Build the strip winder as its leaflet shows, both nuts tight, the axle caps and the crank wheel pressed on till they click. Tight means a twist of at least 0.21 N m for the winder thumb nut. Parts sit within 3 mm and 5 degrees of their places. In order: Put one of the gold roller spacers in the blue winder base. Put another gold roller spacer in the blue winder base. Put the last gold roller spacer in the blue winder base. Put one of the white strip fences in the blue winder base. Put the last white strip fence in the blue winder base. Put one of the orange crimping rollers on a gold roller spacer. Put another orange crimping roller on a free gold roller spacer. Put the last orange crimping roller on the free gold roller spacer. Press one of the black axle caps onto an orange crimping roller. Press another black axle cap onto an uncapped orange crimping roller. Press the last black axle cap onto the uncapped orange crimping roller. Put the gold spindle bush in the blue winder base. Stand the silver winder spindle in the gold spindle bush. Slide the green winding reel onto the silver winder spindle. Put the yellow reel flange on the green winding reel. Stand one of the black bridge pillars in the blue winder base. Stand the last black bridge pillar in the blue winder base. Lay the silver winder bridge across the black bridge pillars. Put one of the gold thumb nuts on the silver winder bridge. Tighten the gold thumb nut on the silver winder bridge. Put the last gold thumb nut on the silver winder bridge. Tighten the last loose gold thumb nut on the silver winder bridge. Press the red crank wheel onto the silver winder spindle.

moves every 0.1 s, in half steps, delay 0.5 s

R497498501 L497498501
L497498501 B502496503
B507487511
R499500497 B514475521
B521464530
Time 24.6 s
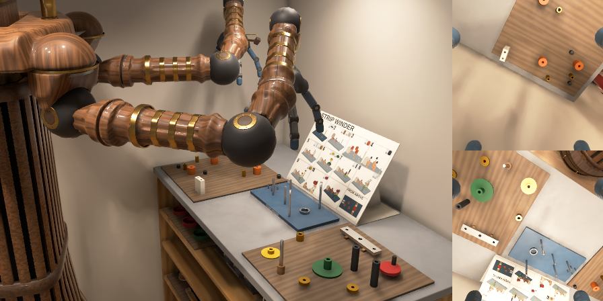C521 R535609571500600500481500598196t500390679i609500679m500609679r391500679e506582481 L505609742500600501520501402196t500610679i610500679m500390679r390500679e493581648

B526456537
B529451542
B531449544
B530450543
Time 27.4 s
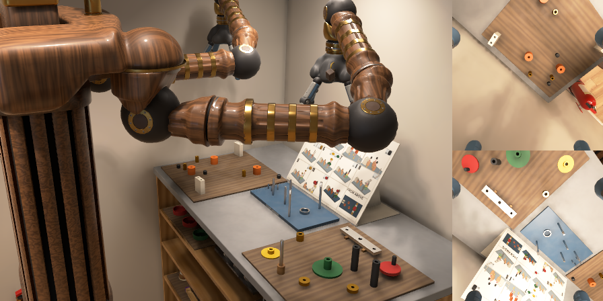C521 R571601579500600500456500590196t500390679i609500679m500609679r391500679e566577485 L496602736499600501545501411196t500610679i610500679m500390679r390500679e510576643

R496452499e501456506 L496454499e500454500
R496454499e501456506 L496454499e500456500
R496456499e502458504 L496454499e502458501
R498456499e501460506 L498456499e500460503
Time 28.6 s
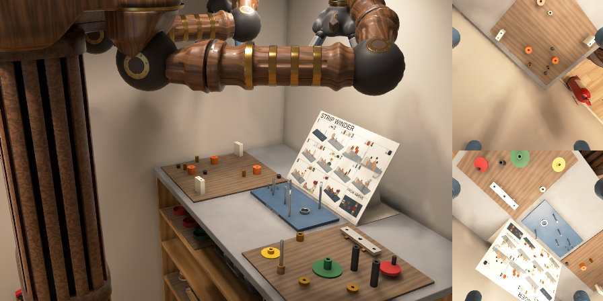C521 R571572579500600500456500590196t500390679i609500679m500609679r391500679e566547485 L496572736499600501545501411196t500610679i610500679m500390679r390500679e510546643

R498464499e500466503 L497464500e499466502
R496464499e500462503 L497466500e500462500
R496470499e500468503 L496470499e500468500
R496480499e500482503 L496480499e500480503
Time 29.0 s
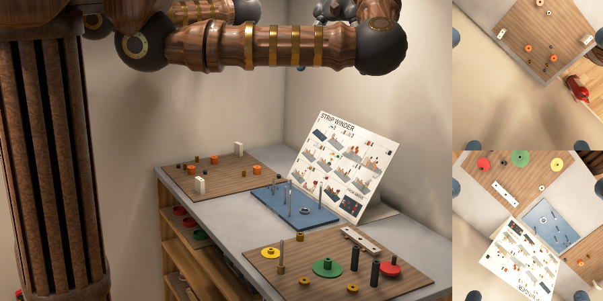C521 R571562579500600500456500590196t500390679i609500679m500609679r391500679e566538485 L496563736499600501545501411196t500610679i610500679m500390679r390500679e510537643

hold
hold
hold
hold
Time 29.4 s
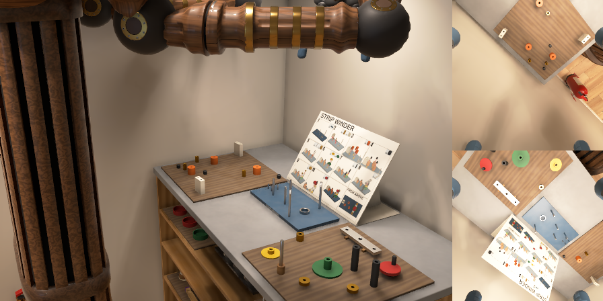C521 R571555579500600500456500590196t500390679i609500679m500609679r391500679e566529485 L496555736499600501545501411196t500610679i610500679m500390679r390500679e510528643

hold
L496508499t500498500i498500500m500502500r502500500e502494494
Re502500504 L494522501t500492500i492500500m500508500r508500500e504480485
L493526505t500488500i488500500m500512500r512500500e503472487
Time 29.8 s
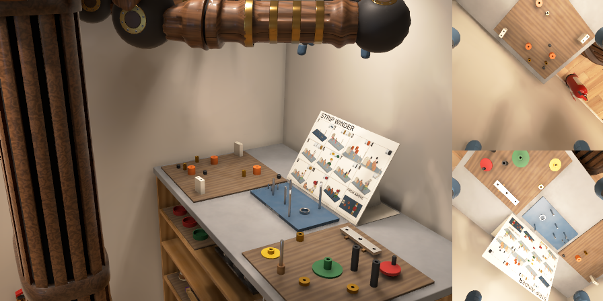C521 R571553579500600500456500590196t500390679i609500679m500609679r391500679e566527485 L496554736499600501545501411196t500610679i610500679m500390679r390500679e510526643

L493518512t500489500i489500500m500511500r511500500e500466497
L491486521t500492500i489500500m500511500r511500500e495442506
L487458523t500495500i489500500m500511500r511500500e488416511
L488450518t500495500i489500500m500511500r511500500e487420507
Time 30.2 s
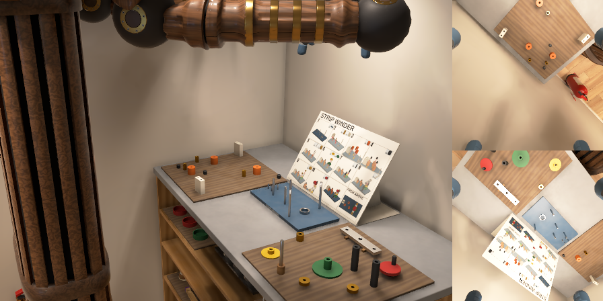C521 R571553579500600500456500590196t500390679i609500679m500609679r391500679e566527485 L496555736499600501545501411196t500608679i608500679m500392679r392500679e510525642

L491458511t500494500i489500500m500511500r511500500e486434504
L496492502t500493500i489500500m500511500r511500500e493460492
L502530488t500492500i489500500m500511500r511500500e504498485
L507564478t500492500i489500500m500512500r512500500e514532473
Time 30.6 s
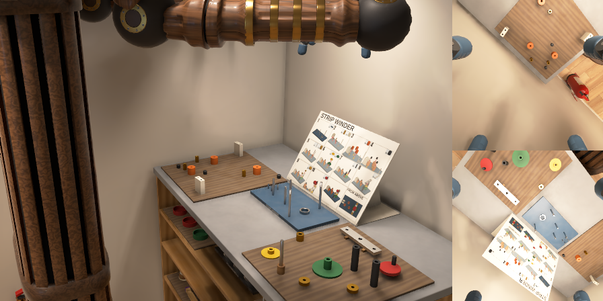C521 R571553579500600500456500590196t500390679i609500679m500609679r391500679e566526485 L495556740499600500545501411169t500595679i593500679m500407679r407500679e510516641

L511586470t500491500i488500500m500512500r512500500e518550468
L511598468t500491500i488500500m500512500r512500500e518558468
L508600468t500491500i488500500m500512500r512500500e516562467
L506600467t500491500i488500500m500512500r512500500e513560467
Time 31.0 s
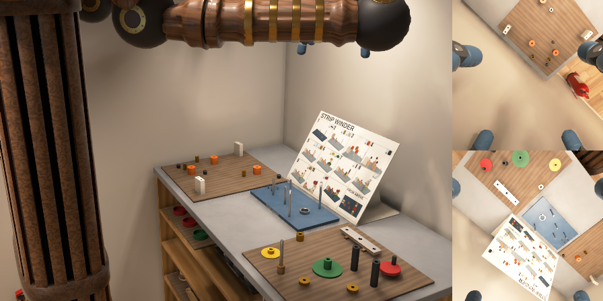C521 R571553579500600500456500590196t500390679i609500679m500609679r391500679e566526485 L494552741499600500545501411147t500587679i580500679m500420679r420500679e507500641

L507600465t500489500i488500500m500512500r512500500e511558468
L509598466t500488500i488500500m500512500r512500500e508558471
L509596466t500488500i487500500m500513500r513500500
L509596466t500487500i487500500m500513500r513500500e503576467
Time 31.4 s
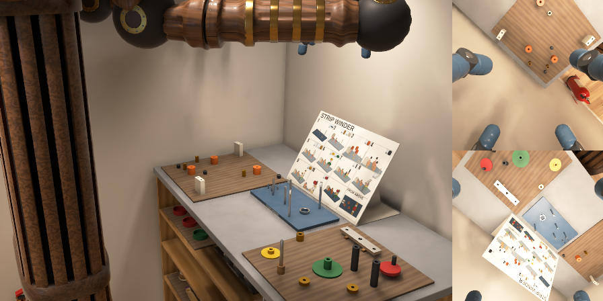C521 R571553579500600500456500590196t500390679i609500679m500609679r391500679e566526485 L497571735499600501545501411122t500576679i566500679m500434679r434500679e511509634

L510600465t500487500i487500500m500513500r513500500e501576467
L509600466t500487500i487500500m500513500r513500500e498564470
L511600468t500487500i487500500m500513500r513500500e497554469
L508600468t500487500i489500500m500508500r508500500
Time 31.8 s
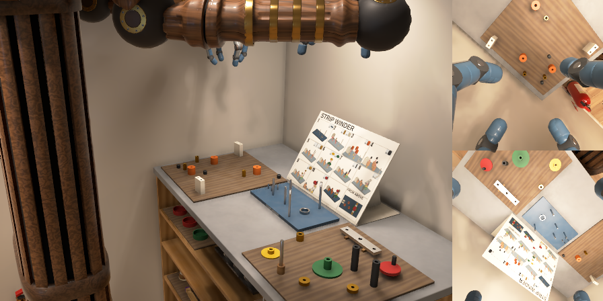C521 R571553579500600500456500590196t500390679i609500679m500609679r391500679e566526485 L499593728499600501545501411094t500562679i552500679m500449679r449500679e513521626

L508600468t500487499i493500499m500507499r507500499
L509602469t500490499i498500499m500502499r502500499e490556477
L511602468t500494497i489500495m500512495r512500495e489550478
L509600469t500499500i499500500m500502500r502500500e488550480
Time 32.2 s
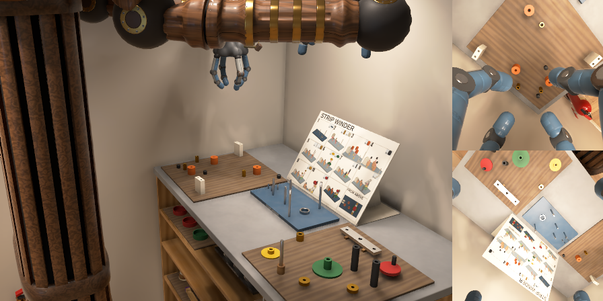C521 R571553579500600500456500590196t500390679i609500679m500609679r391500679e566526485 L502616720499600501545501411062t500546679i536500679m500464679r464500679e514536618

L507600469t500499500m500499500r499500500e487552482
L505600471t500493498i492500496m500507496r507500496e484554485
L506598474t500500501i502500501m500498501r498500501e483552489
L505586481t500501501i499500500m500500501r500500501e484544498
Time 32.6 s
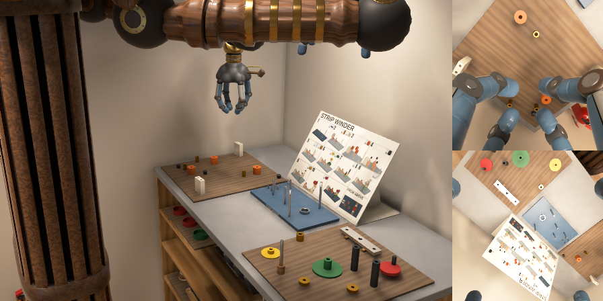C521 R571553579500600500456500590196t500390679i609500679m500609679r391500679e566526485 L505638713499600501545501411039t500530678i528500679m500472679r472500679e512548612

L502570488t500495498i493500497m500507497r507500497e486536502
L498548493t500500501i502500501m500499501r499500501
L498530496t500495498i495500497m500506497r506500497
L497512500t500502502i508500503m500493503r493500503
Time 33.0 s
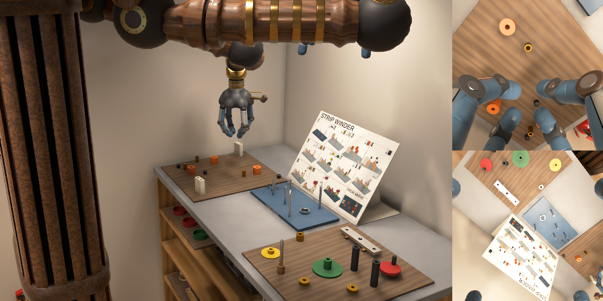C521 R571553579500600500456500590196t500390679i609500679m500609679r391500679e566526485 L507661707499600501545501411029t500526677i521500676m500478676r478500676e509559607

hold
L497498500
hold
hold
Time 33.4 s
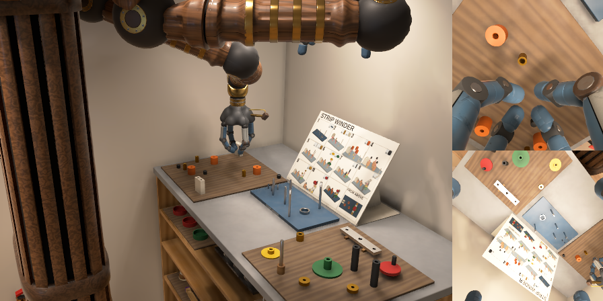C521 R571553579500600500456500590196t500390679i609500679m500609679r391500679e566526485 L508675704499600501545501411027t500525678i520500676m500479676r479500676e506567607

hold
hold
L496498502
hold
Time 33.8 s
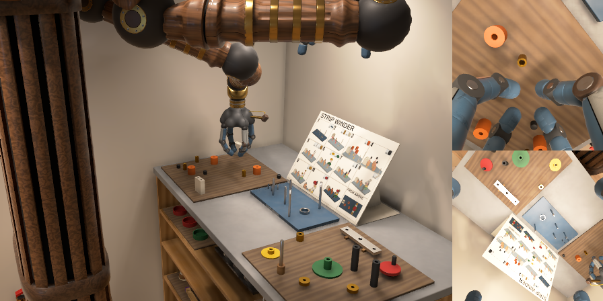C521 R571553579500600500456500590196t500390679i609500679m500609679r391500679e566526485 L508676704499600501545501411033t500526679i526500678m500474678r474500678e506568607

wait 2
Le496512502
Le482540493
Le470560489
L496500502e466564491
Le464564494
